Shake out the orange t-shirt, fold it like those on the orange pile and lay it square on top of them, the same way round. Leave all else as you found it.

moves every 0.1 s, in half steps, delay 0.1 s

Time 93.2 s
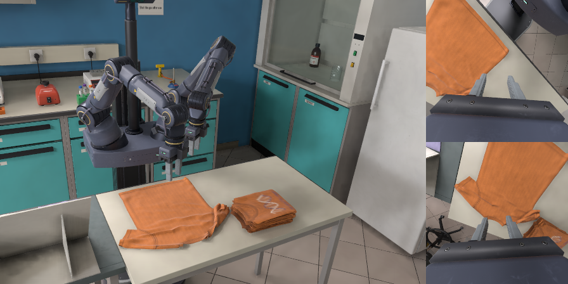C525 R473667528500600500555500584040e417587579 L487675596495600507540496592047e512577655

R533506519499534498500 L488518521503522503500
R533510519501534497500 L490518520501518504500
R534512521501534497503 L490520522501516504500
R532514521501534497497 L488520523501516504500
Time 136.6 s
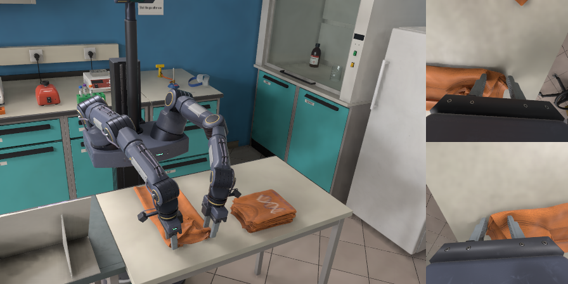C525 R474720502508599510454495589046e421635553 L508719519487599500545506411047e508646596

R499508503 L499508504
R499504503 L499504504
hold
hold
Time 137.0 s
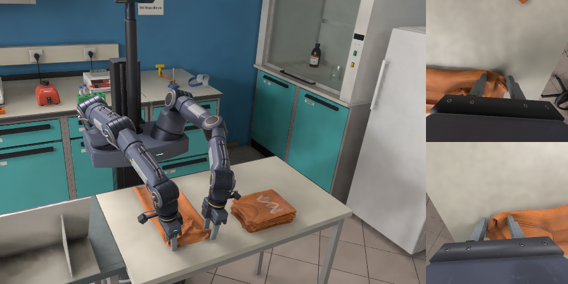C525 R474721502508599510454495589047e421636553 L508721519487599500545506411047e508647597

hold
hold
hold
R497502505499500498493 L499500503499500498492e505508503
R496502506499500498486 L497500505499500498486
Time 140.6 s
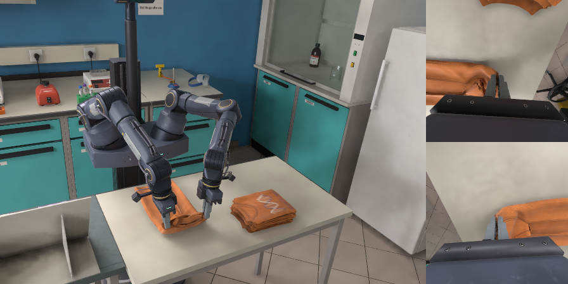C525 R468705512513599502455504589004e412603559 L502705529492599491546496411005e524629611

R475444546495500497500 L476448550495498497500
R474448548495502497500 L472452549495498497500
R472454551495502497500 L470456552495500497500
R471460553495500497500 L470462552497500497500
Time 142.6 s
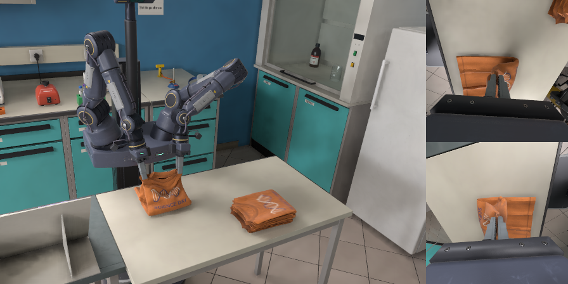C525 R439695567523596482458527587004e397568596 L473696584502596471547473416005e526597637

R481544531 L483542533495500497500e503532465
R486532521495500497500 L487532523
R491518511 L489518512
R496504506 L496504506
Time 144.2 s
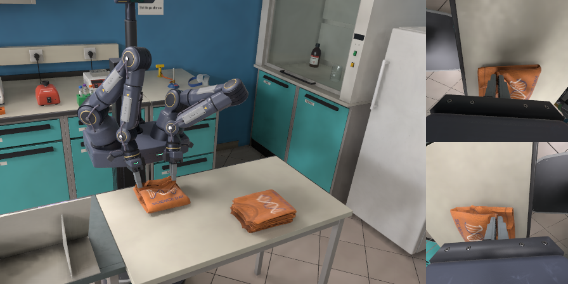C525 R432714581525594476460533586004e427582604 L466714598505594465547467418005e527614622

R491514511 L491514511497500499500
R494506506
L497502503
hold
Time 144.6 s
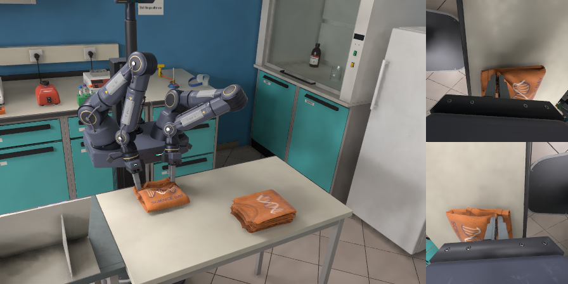C525 R431717582526593475460533585004e433586605 L465716600505593464547466419005e527620618

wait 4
L498500501
hold
hold
hold
R497498503499500498515 L498498501500500500514
R497498505499500498520 L497498503500500500519
R496498506 L497498505
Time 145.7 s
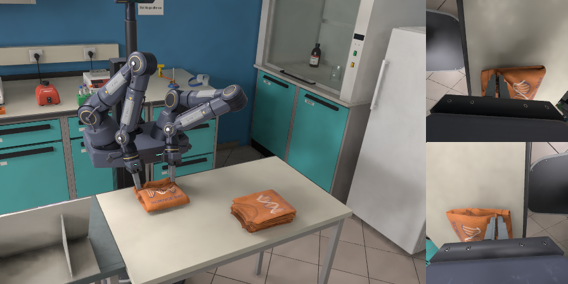C525 R430717583526593475460534585004e433586605 L464716600505593464547466419005e527620618

L496496506
R497498503
hold
hold
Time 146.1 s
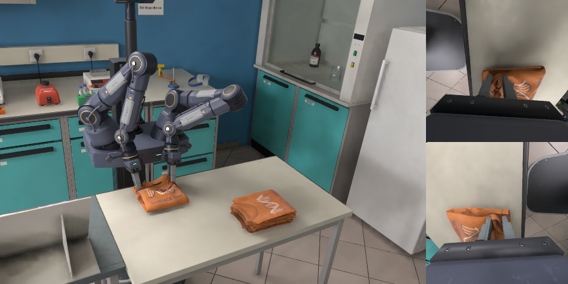C525 R430717583526593475460534585024e433586605 L464716601505593464547466419024e526619618

hold
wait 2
R499484503503500501504 L499484503503500501500
R497466503506500504503 L497466505507500502503
R493446504508498506500 L496448508509500503500
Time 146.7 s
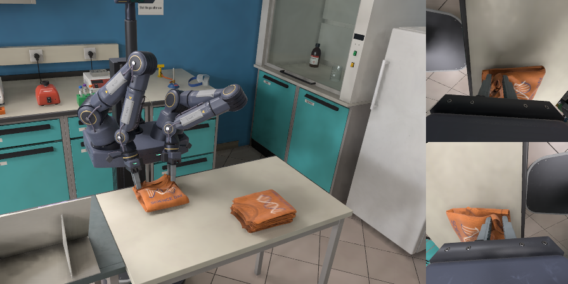C525 R430716583526594476460533586024e431585606 L464715601505593465547467418024e526618619

R490436503511498507506 L496438508512502505506
R492436502511500507500 L500438506513502506500
R497442499513500506506 L503446503513502506507e499438570
R503448491513498506500 L509452495513500506500e504458564
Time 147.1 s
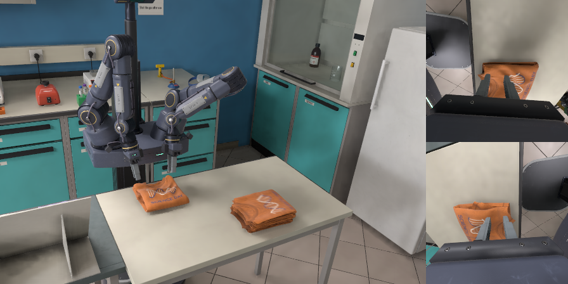C525 R429704584522596483458525587030e409570605 L464703602502596472547475416030e525601630

R506452481511498507504 L513456483513500506503
R512454471511498507500 L517458474513502506500
R517454461513498506504 L522458464511502507504
R521460449513498506500 L529462453511502507500
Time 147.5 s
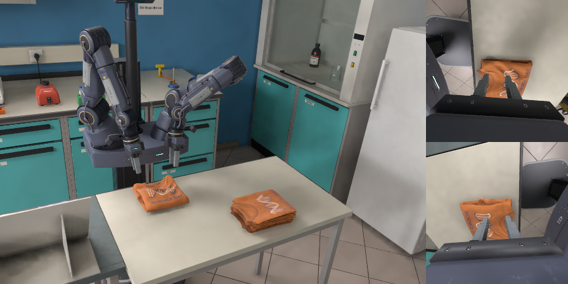C525 R430693580517598491456516589037e388565599 L467694599498598481548484414037e526594642

R525466440513498506503 L536466442513502506504
R528472432511498507500 L540472436513502506500e520532489
R530478429510498505500 L542474434510502505500e519536479
R528484438509500503500 L534480443508502504500
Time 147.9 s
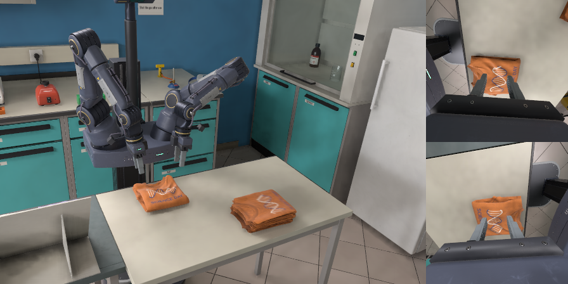C525 R436685565512599501454505589044e384569589 L475686585492599491547496412045e530599643

R521488453507500502500 L524484457507502502500
R511494475 L512492477
R502498493501500502505 L503496495500500500504
hold
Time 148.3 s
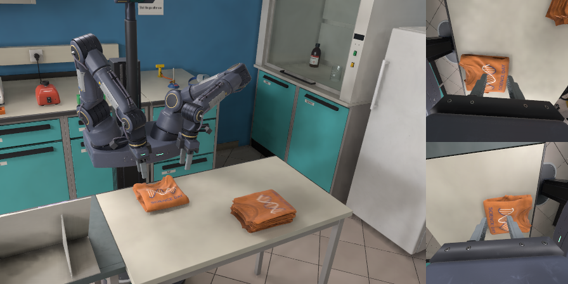C525 R440683557511599506454500589044e386571585 L480683577490599495546500411045e531601640

hold
hold
L498498501500500500504
R498498501499500498497 L498498501500500500504
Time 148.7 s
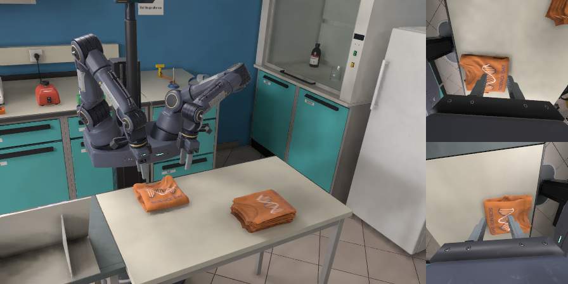C525 R440683557510599506454499589049e387571585 L479683577490599495546500411045e531601640

L498498501500500500504
hold
R499500503
L499500503
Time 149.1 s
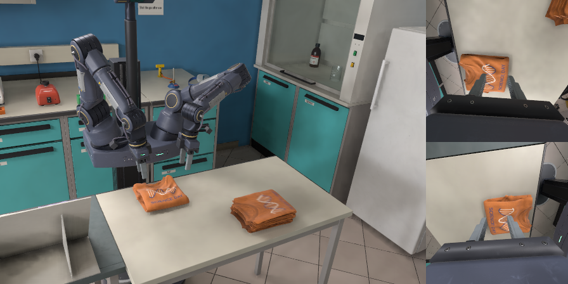C525 R440683557511599506454500589046e386571585 L479683577490599495546500411049e531601640

hold
L499500503500500500503
hold
L498498501500500500494
hold
R498506507 L492506501498500501500
R499518515501500497500 L477522501497500503504
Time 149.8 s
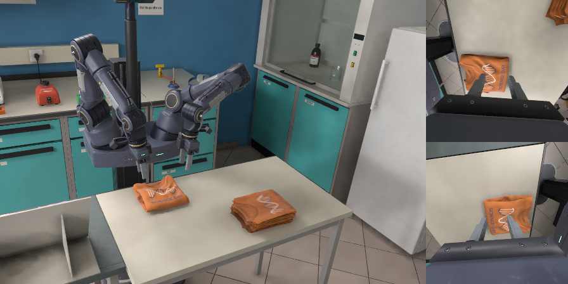C525 R440683557511599506454500589046e386571585 L479683577490599495546500411052e531601639

R498536528504500492500 L458540501496500508500
R499552536505500488500 L442552498495500510500
R500560540506500487503 L437558499494500513500
R502562537508500487500 L443560499492500515500e506544467
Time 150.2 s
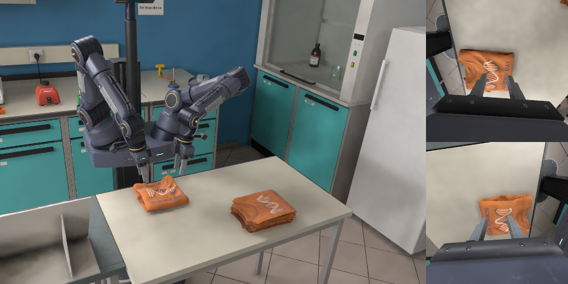C525 R440690562515599508454500589046e387572582 L472691577485599493546500411046e531605635

R503556528506500487500 L458554499492500513500e511546475
R502550518505500488500 L471546495493500511503
R502546514503500491503 L482542495494500508500
R503544510503500495496 L488540495497500505496
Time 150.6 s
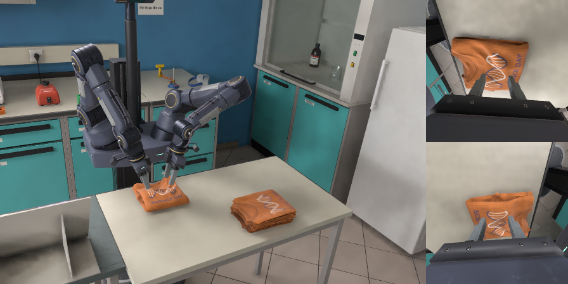C525 R441703567524596512454500589049e390578573 L463702576476596488546500411049e532613629

R504540507 L494536500
R503538503 L496534499
R501536504500500500506 L498530501499500498506
R501532504 L498526501
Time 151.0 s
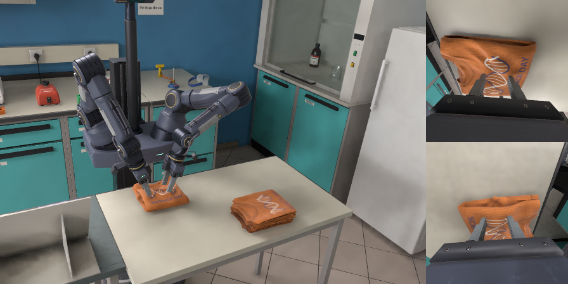C525 R442712569526596513454500589045e393585567 L461711576474596487546501411049e532618625

R501524502 L498520501
R499514498 L500514500
R497508499 L500508500
hold
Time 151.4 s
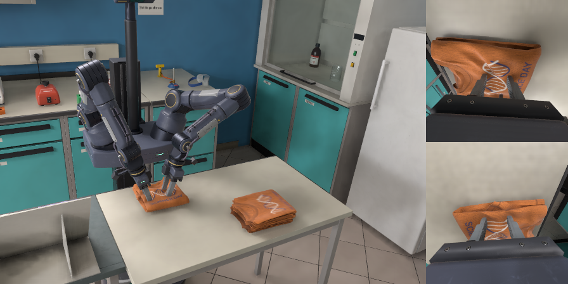C525 R442717569526596514454500589045e396589563 L461715575474596487546500411045e531621623

hold
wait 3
L498500501
R501502502 L496504501
R501504502 L496506501
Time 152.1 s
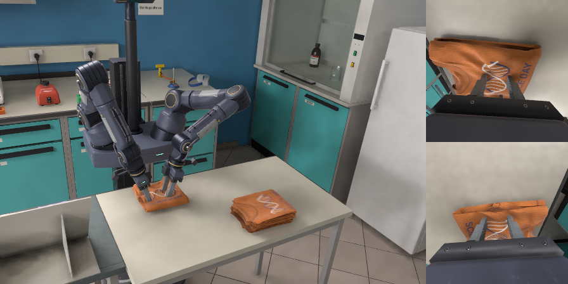C525 R442718569526596513454500589045e396589563 L461716575474596487546500411045e531621623

R501506502 L498506501
L498506501
R499504503 L496506501
R501504502 L496506501
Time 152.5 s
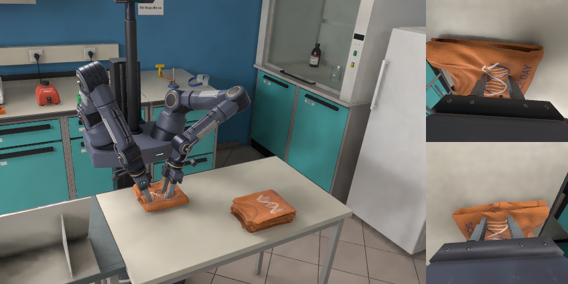C525 R442718569526596513454500589045e397590563 L460718575474596487546500411045e531622622

L497506499
R501504502 L497506499
L498506501
hold
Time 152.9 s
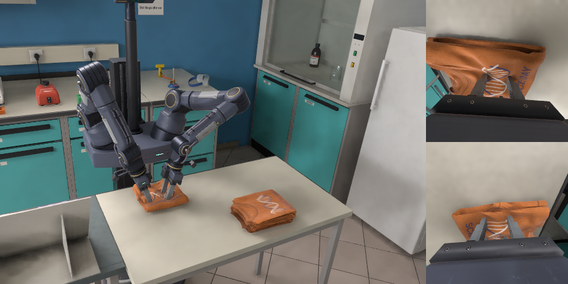C525 R442719569526596513454500589045e397590563 L460719575474596487546500411045e530623621

R501504502 L498502501
hold
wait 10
R500492500499500503500 L504492505
R497478497 L509480508501500497500
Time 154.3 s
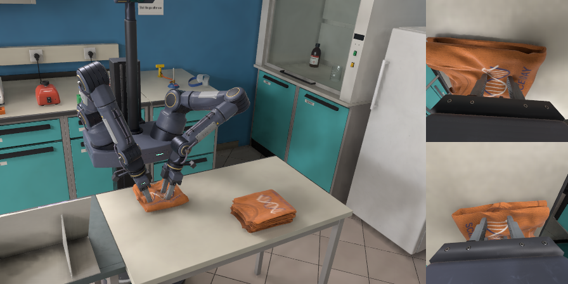C525 R442719569526596513454500589045e398589564 L460719575474596487546500411045e530623621

R496462493497500505500 L513464508503500495500
R493450490496500506500 L515450508504500492500
R493446490496500508500 L520444508504500492500
R493448490496500508500 L520442508504500492500e502466527
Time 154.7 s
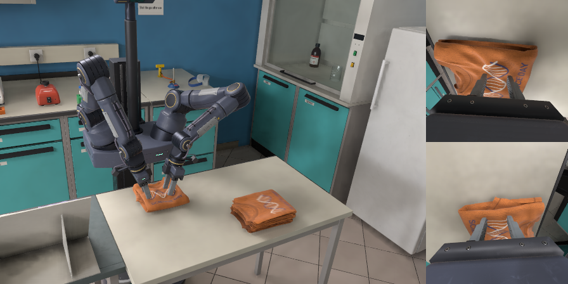C525 R442712567523597512454500589045e396584569 L463712576478597488546500411045e530617624

R493446485496500508500 L522442510504500492500
R493448485496500508500 L520446510504500494500
R494456487496500506500 L518456509504500494500
R495468491497500505500 L513468506
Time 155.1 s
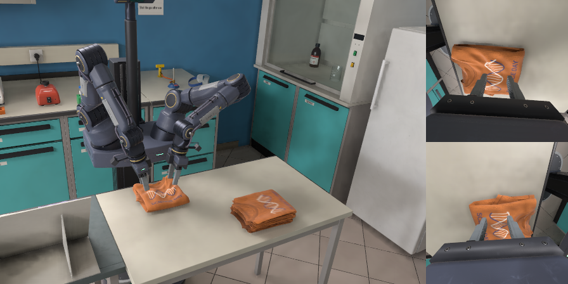C525 R440701564517598509454500589045e392577577 L467701578483598491546500411045e530609630

R496482495 L508482504501500497500
hold
hold
hold
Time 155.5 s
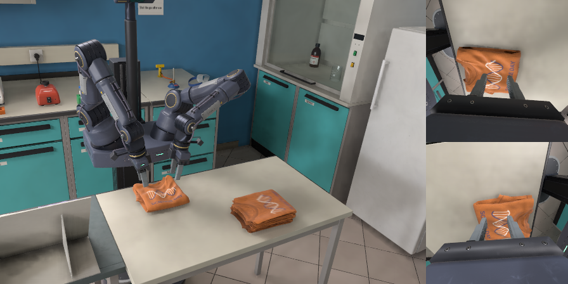C525 R440696563515599508454500589045e391574580 L469696578484598492546500411045e530606632

hold
R494498502503506497504 L497500503
R492496501507514496505 L498504507
R487494500513520494500 L497506509
R484494501518526492510 L497506511500500500504
